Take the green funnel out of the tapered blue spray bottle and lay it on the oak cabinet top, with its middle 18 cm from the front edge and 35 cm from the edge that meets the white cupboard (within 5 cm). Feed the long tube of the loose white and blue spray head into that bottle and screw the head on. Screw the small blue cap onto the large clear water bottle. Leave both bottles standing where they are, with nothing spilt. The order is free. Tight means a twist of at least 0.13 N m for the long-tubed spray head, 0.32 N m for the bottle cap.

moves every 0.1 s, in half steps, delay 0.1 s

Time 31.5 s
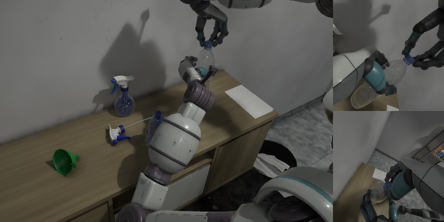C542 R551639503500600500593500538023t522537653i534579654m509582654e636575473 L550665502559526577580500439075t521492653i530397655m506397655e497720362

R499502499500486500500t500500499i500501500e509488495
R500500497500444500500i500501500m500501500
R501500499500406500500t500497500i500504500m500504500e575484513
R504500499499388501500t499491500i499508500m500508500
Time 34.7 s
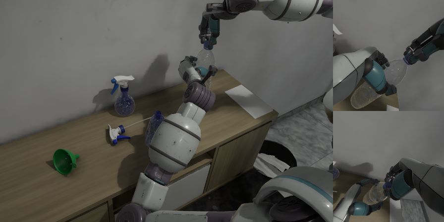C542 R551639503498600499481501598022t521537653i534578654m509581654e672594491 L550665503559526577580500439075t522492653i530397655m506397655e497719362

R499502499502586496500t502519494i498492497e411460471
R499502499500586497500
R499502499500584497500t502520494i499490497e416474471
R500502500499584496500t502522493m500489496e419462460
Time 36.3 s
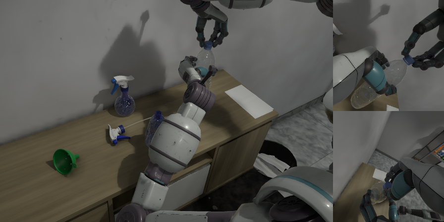C542 R551639503500600501592500539023t522536653i534579654m509580654e636574473 L550665502559526577580500439075t522492653i530397655m506397655e497719361

R499500499500504500500e495496494
R499502499497476500500i500501499m500501499e516490496
R500502497497430500500t500499500i500501500m500501500
R503500497500398500500t500495500i500506500m500505500e583484516
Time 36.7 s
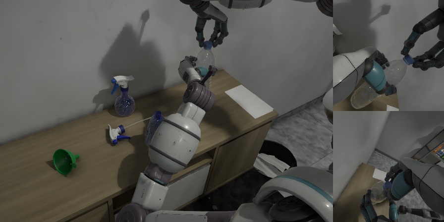C542 R550639503500600500591500542027t522535653i534581655m509582654e636573472 L550665503559526577580500439075t522492653i530397655m506397655e497720362

R504498499501388501500t500492500i499509500m500508500
R501498499500386503500m500506500e616536551
R501500499499386501500i500503500e620594582
R503502503500388503500t499499500e619612581
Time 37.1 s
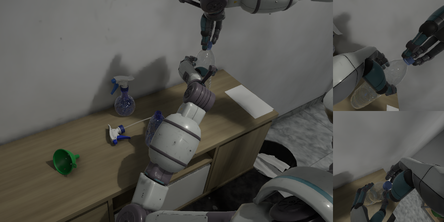C542 R550639502501600500537500593041t522528653i534590655m509589654e655574478 L550665502559526577580500440075t522492653i530397655m506397655e497720362

R504500507500388503500i500499500
R504498502500390503500 L500500500
R503496497498392504500
R501500501497398503500e573568523
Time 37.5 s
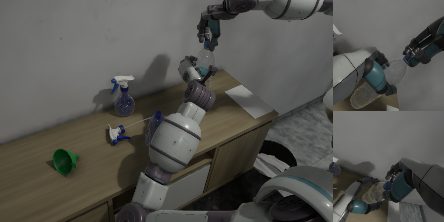C542 R551639503501600500459500591042t521527653i534590655m509590654e676593490 L550665503559526577580500440075t522492653i530397655m506397655e497719362

R501502504497406503500
R500500503498414504500i500499500m500499500
R500498503498440504500t500504500i500496500m500496500e519542512
R501498504500472503500t500508500i500492500m500492500
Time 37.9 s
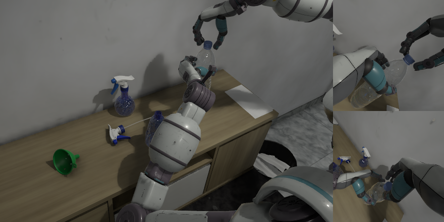C542 R551639503501600500411501545042t521527653i534589655m509590654e687605494 L550665503559526577580500440075t522492653i530397655m506397655e497719362

R501498501499490501500t500510500i500490500m500490500
Rt501505499i500498499m500498499
R500500500499496501500t502515496i499493498m500493497
R500500500500496500500t503526491i498489496m499488495
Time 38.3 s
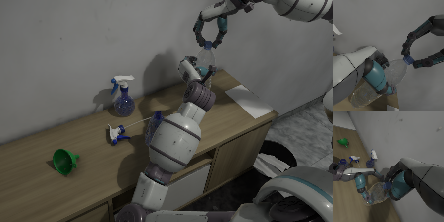C542 R552639503500600500405500532026t521534653i534581654m509582655e688608495 L550665503559526577580500440075t522492653i530397655m506397655e497720362

R500500500500496500500t503528491i498487497m499486495
Rt501520494i499491498m499490497
R499500501500512500500t501518495i499492498 Lt502466496i498522497m502512497
R499500501500532500500
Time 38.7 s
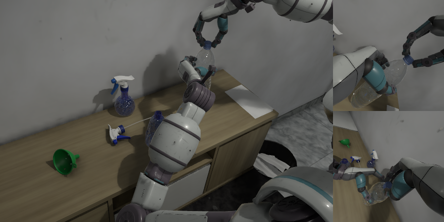C542 R552639503500600500405500530022t522537652i533579654m508581654e688608495 L550665503559526577580499440075t522492653i530397655m506397655e497720362

R499500499500556500500t501520494
R499502499500576500500e482448484
R499502499501586499500t502523492i499490497m500488495e459464491
R500502500501590499500t503526491i498489497m500487495
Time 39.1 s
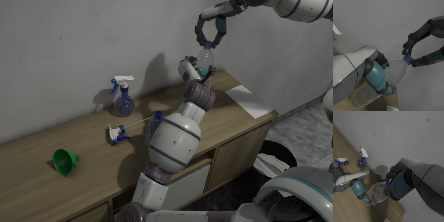C542 R551639503500600499421501562022t521537652i533579654m508581654e686602493 L550665503559526577580500439075t522492653i529397655m507397655e497720362

R499502501501590499500t503528490i498488496m500486494
R499502499503590497500
R497502497503588497500
R499502499502588496500e412454475
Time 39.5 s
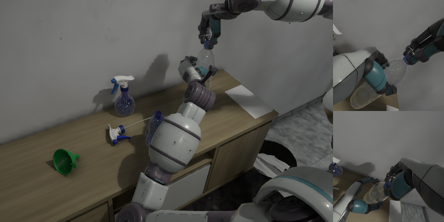C542 R551639503499600499474501597022t521538652i533579654m509581654e674595491 L550665503559526577580500439075t522492653i529397655m507397654e497720362

R500502500500576497500t502526491m500487495e423454473
R500502500500558497500
R501502499500548497500
R501502501500546497500
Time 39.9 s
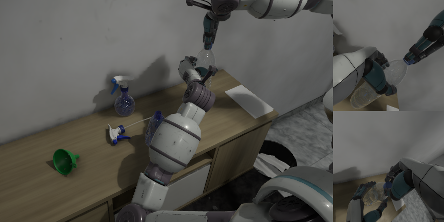C542 R551639503498600500527501596022t521538652i534579654m509581654e659587487 L550665503559526577580500439075t522493653i529397655m507398654e497719361

R499502501500546497500 Li499520497m501510498
R499502499500546497500t502522493i498490497m499488496e454482480
R499502499500546497500t503525491i498489496m499487495e456466470
R501502499500546497500t505527491i498488496m499485494e457470472
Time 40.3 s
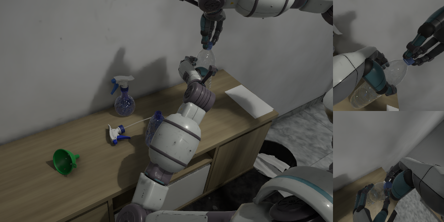C542 R550639503499600500557501582022t520538652i534578654m509582654e650586484 L550665503559526577579500439075t522493653i529397654m507398654e497720362

R500502500500546500500e460472472
R499502501500548500500e460470469
R500502500499548499500t508527491e459466464
R500504500499546499500e459470464
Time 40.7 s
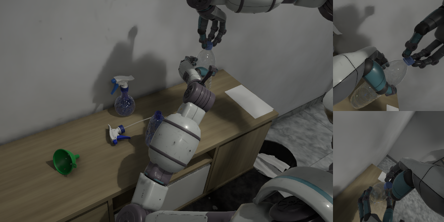C542 R550639503499600501581500559021t516538652i534577653m509583654e641579478 L550665502559526577579500439075t521493653i529398654m507398654e497719361

R500502500500532500500t512527491i498490497m498483494
hold
hold
Rt515527491m499482493
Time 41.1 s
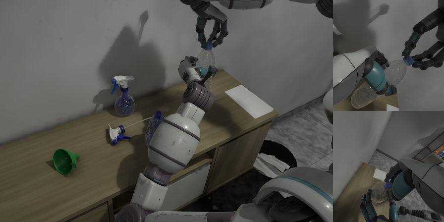C542 R550639503499600501592500540021t514538651i534576653m509583654e636575474 L550665502559526576579500439075t521493653i529398654m507398654e496719361

R500504497t513523493i498492497m499484494
R500504497499500499500t505510498i499497499m500493498
R500504500499496499500t499500500i500501500m499500500
R500504500500492500500t499500500m500501500
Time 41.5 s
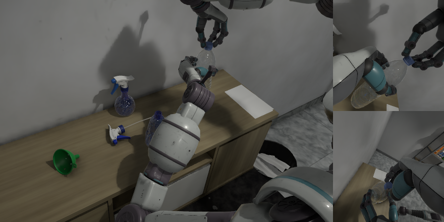C542 R550639503500600501591500541022t515537652i534576653m510584655e636575474 L550665502559526576579500439076t521494653i529398654m507398654e496719361

R501502499500488500500t500500499i500501500e510492499
R501502499500464500500t500499500i500501500m500501500
R501500499499432501500t500498500i500502500m500502500e556486508
R504498499499412501500t501493500i499506500m500506500 Lt503464496i500520498m500510499
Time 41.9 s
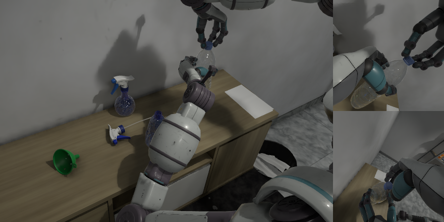C542 R550639503500600501585500552026t514536652i534578653m509585655e639574474 L550665503559526577579500439075t521493653i529398654m507398654e497719361

R504496499500406500500t505488501i499512501m500508500
R501498499500404500500t506489501i499513501m500506500e598528540
R500498497500406503500t505495501i500508501m500502500e598564559
R503500500500436503500i500502500m500499499e573562549
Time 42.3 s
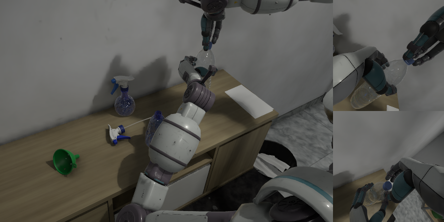C542 R551639503501600500537500593045t518525653i534590654m509593655e655575478 L550665503559526577580500439075t522493653i529397654m507397655e497720362

R503500503500472503500i500499500m500498500
hold
Rt501500500 L497500497
Rt501501500m500499500
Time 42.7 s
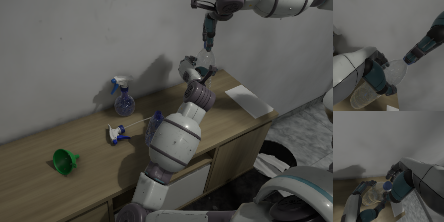C542 R551639503500600500509500600047t520525653i534592654m509591655e664583485 L550665503558526577580500440075t522493653i529397654m507397655e497720362

R503502500t501504500i500496500m500496500
Rm500494500
R499502499500498500500t500504500i500495500
R499500499500496500500t500504500i500495500m500494500
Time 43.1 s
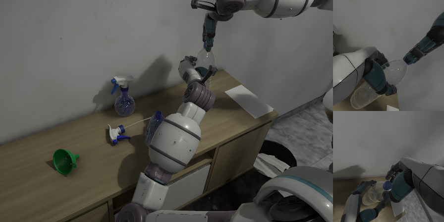C542 R551639503500600500509500600041t521527653i534589654m509588655e664583485 L550665503558526577580500440075t522493653i529397654m507397655e497720362

R500500500500494500500m500494500
R500500500500494500500t500503500i500495500m500494500 Lt501466496m500511498
R500500500500496500500t500504500i500495500m500500499
R499500499500496500500t500504500m500501499
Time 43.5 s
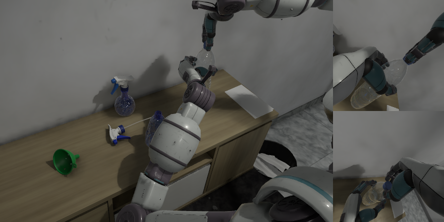C542 R551639503500600500506500600032t522531653i534583654m509582655e665583485 L550665503558526577580500440075t522493653i529397654m507397655e497720362

R499502499500500500500t500504500i500495500
R500504500500506500500t500504500i500501500
R499502499500518500500t500504500i500501500
R499502499500530500500t501508498i499494498m500496499
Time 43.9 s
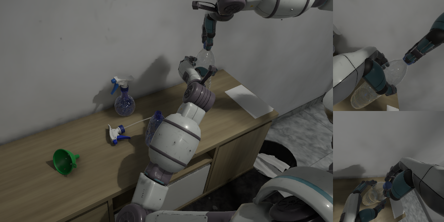C542 R551639503500600500506500600027t522535653i534581655m509583654e665583485 L550665503558526577580500440075t522493653i529397654m506397655e497720362

R499502499500536500500t502519494i498487496m499489496
R500500500500538500500t503529489i498481494m499483493
R500500500499540499500t504525491i498485495m499486494
R500500500500540497500t506527490i497484495m499485494
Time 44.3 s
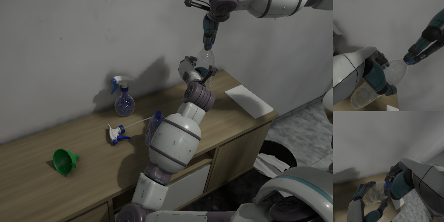C542 R551639502499600500529500596022t519538652i534579654m509582654e658582484 L550665503559526577579500439075t522493653i529397654m506397654e497720362

R500500500500540497500m499484494
R500500500500538500500t510527490i497486496
R500500500500526500500t512528490i497487496e475494491 L497502503
hold
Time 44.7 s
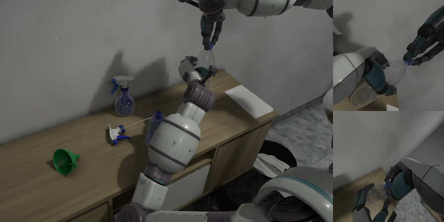C542 R550639503499600500554500584021t514538652i534576654m509583654e651582482 L550665502559526576579500439076t521493653i529397654m506398655e497719361

hold
R501500499499504499500t515528490
hold
Rt516529490 L497502503
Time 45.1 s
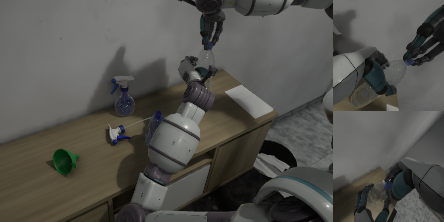C542 R550639503500600500558500582021t514538652i534576654m510583654e649581481 L550665502560526576579500438076t521493653i529397654m506398655e496719361

hold
R500500500500510500500t517529490
R500500500500518500500
R500500500500518500500t518529489 Lt503465497
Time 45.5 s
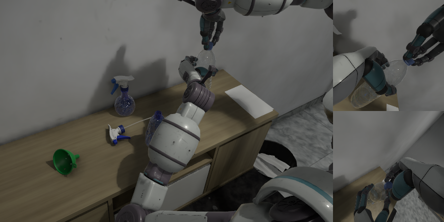C542 R550639503500600501559500580021t515538652i534576654m510583654e648581481 L550665502560526576579500438076t521493653i529397654m506398655e496719361

hold
hold
R500500500499510501500t519529489m498483493
R500498500499518501500
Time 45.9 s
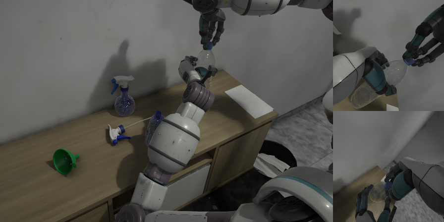C542 R550639503500600501565499576021t515538652i534577654m510583654e647581481 L550665502560526576579500438076t521493653i529397654m506398655e496719361

hold
R500500500499508499500t520530489i497486495
hold
hold
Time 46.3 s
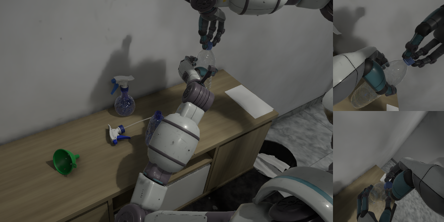C542 R550639503499600500569500572021t516538652i534577654m509583654e645581481 L550665502560526576579500438076t521493653i529397654m506398655e496719361

hold
R500498500500500500500t510515496i498493498m500492497
R501498499500496500500t499500500i499500500m501500500
R501500499500494500500t500499500i500501500m500501500
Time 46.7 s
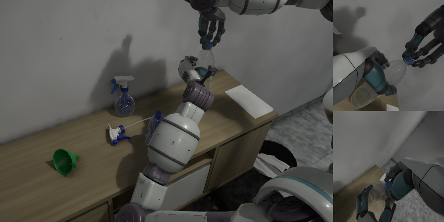C542 R550639503500600500569500572022t517538652i535577654m509582654e645581481 L550665502560526576579500438076t521493653i529397654m506398655e496719361

R501500499500490500500 Lt504464496m500511498
R499498499500470500500t501500500i500501500m499501500
R497498500500446500500t501499500
R500496500500434500500t501495500i499504500m500505500e560500512
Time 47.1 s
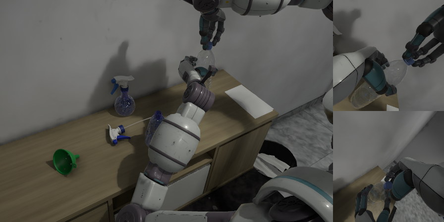C542 R550639503500600500560500580026t517536652i535580655m509584654e648581481 L550665503559526577579500439076t522493653i529397654m506398654e497720362

R500496500499436501500t503489500i499509499m500508500
R499498499499460501500t503489500i499513499m500509500
R499502499500484500500t503493501i499508500m500505500
R497500500
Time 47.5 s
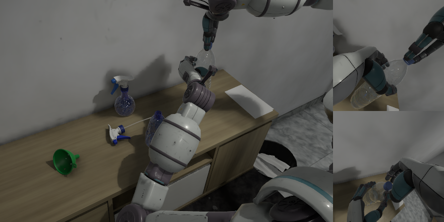C542 R550639503500600500524500597043t519527652i534589654m509592654e658582484 L550665503558526577580500440075t522493653i529397654m506398654e497720361

Rm501499500
Ri500499500m501498500
Rm500498500
R500500500t501503500i500499500
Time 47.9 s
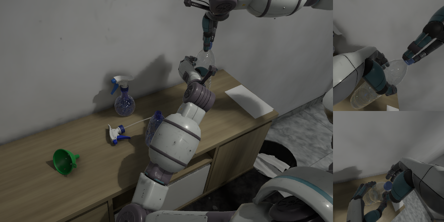C542 R550639503500600500523500597048t521524653i533592654m509593654e659582484 L550665503558526577580500439075t522493653i529397654m506398654e497720362

R501502501t501505500i500496500m500496500
R506504503t501505500i500496500m500496500 Lt501465496
R506502503499498501500t500505500i500496500m500496500
R503500500499496501500t500504500i500496500m500496500
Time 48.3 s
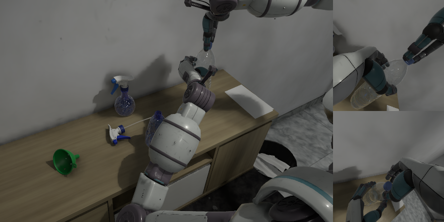C542 R551639503500600500522500597039t522529653i533588654m509588654e660583484 L550665503558526577580500440075t522493653i529397654m506398654e497720362

R500500500500496500500t500504500i500496500m500496500
R500500500500496500500t500504500i500496500m500496500
R500500500500494500500t500505500i500496500m500496500
Ri500496500m500496500
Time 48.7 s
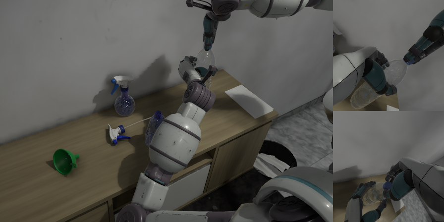C542 R551639503500600500520500598031t522533653i533584654m509584654e661583484 L550665503558526577580500440075t522493653i529397654m506398654e497720362

R500500500500500500500t500504500i500496500m500496500
R497502500500508500500t500499500i500499500m500501500
R497502500500520500500t501512497i499496499m500495498
R500502500500530500500t502524492i499490497m499490496
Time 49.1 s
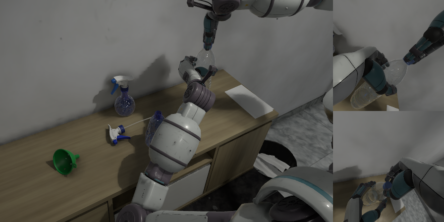C542 R551639503500600500520500598026t522535654i534581655m509582655e661583485 L550665503558526577580500440075t522493653i529397654m506398654e497720362

R500502500500536500500t504533488i498486496m499485494
R500500500501536499500t504529490i498487496e464488487
R500500500501536499500t504523493i498490497m500487496
R500500500500536500500t507526492i498489497m500486495
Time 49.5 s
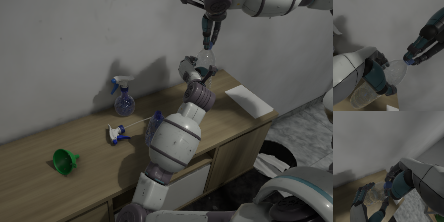C542 R551639503499600500542500591022t519538652i534579654m509582654e654582483 L550665503559526577579500439075t522493653i529397654m506398655e497720362

R500500500499538499500t509529490i498488496m499484494
R501500501499536499500t511531489i498488496m498483493
R500502500499522499500
R501500499500510500500t514531489m499482493
